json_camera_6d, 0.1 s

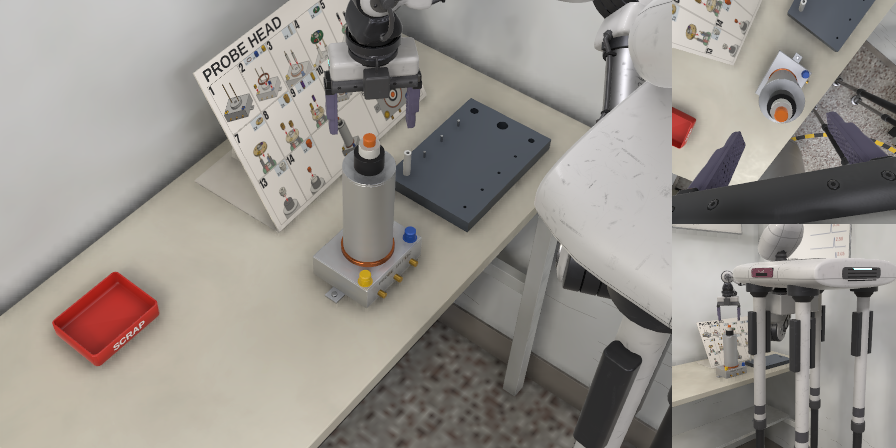R 49 -140 1362, 1 65 76, 99 -9 6, 94. Base. Camera 1258, -1 -65 -76
{"arm": {"position": [0.049, -0.140, 1.362], "rotation": [-0.104, -0.751, 0.652, 0.994, -0.089, 0.057], "gripper": 0.094}, "base": [0.000, 0.000, 0.000]}

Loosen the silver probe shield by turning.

{"arm": {"position": [0.049, -0.136, 1.369], "rotation": [0.350, -0.711, 0.609, 0.937, 0.256, -0.240], "gripper": 0.094}, "base": [0.000, 0.000, 0.000]}
